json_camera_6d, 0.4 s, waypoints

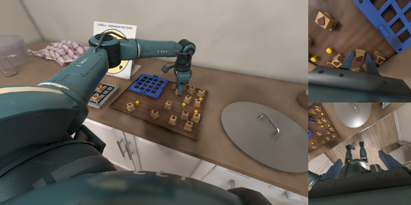R 288 -60 39, 0 72 70, 80 42 -43, 110. L 127 -65 633, 1 72 70, -8 -70 71, 36. Base. Head 37 44. Camera 1346, 0 -72 -70
{"right": {"position": [0.288, -0.060, 0.039], "rotation": [0.597, -0.560, 0.574, 0.802, 0.418, -0.427], "gripper": 0.110}, "left": {"position": [0.127, -0.065, 0.633], "rotation": [-0.997, 0.058, -0.051, -0.077, -0.696, 0.714], "gripper": 0.036}, "base": [0.000, 0.000, 0.000], "head": [0.641, 0.773]}

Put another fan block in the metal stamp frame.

{"right": {"position": [0.288, -0.060, 0.039], "rotation": [0.597, -0.561, 0.573, 0.802, 0.417, -0.427], "gripper": 0.110}, "left": {"position": [0.127, -0.065, 0.633], "rotation": [-0.997, 0.058, -0.051, -0.076, -0.696, 0.714], "gripper": 0.013}, "base": [0.000, 0.000, 0.000], "head": [0.641, 0.773]}
